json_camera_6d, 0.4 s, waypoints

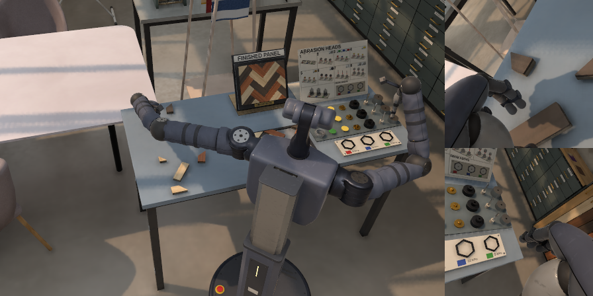R 732 -169 1839, -5 69 72, 47 -62 63, 96, tips 15 -12 123, 21 106 124, 4 106 125, -13 107 122, -28 104 102. L -345 -147 2195, -4 70 72, -32 67 -67, 47, tips 15 -16 124, 24 -78 125, 6 -78 125, -10 -41 66, -21 -40 59. Base. Camera 1530, 5 -69 -72
{"right": {"position": [0.732, -0.169, 1.839], "rotation": [-0.883, -0.365, 0.296, 0.467, -0.620, 0.630], "gripper": 0.096, "thumb": [0.015, -0.012, 0.123], "index": [0.021, 0.106, 0.124], "middle": [0.004, 0.106, 0.125], "ring": [-0.013, 0.107, 0.122], "little": [-0.028, 0.104, 0.102]}, "left": {"position": [-0.345, -0.147, 2.195], "rotation": [0.946, 0.260, -0.194, -0.321, 0.669, -0.671], "gripper": 0.047, "thumb": [0.015, -0.016, 0.124], "index": [0.024, -0.078, 0.125], "middle": [0.006, -0.078, 0.125], "ring": [-0.010, -0.041, 0.066], "little": [-0.021, -0.040, 0.059]}, "base": [0.000, 0.000, 0.000]}

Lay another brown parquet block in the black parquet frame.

{"right": {"position": [0.733, -0.168, 1.839], "rotation": [-0.883, -0.365, 0.296, 0.467, -0.620, 0.630], "gripper": 0.096, "thumb": [0.015, -0.012, 0.123], "index": [0.021, 0.106, 0.124], "middle": [0.004, 0.106, 0.125], "ring": [-0.013, 0.107, 0.122], "little": [-0.028, 0.104, 0.102]}, "left": {"position": [-0.348, -0.131, 2.208], "rotation": [0.948, 0.257, -0.186, -0.313, 0.672, -0.671], "gripper": 0.047, "thumb": [0.015, -0.016, 0.124], "index": [0.024, -0.077, 0.125], "middle": [0.006, -0.078, 0.125], "ring": [-0.010, -0.041, 0.066], "little": [-0.021, -0.040, 0.060]}, "base": [0.000, 0.000, 0.000]}
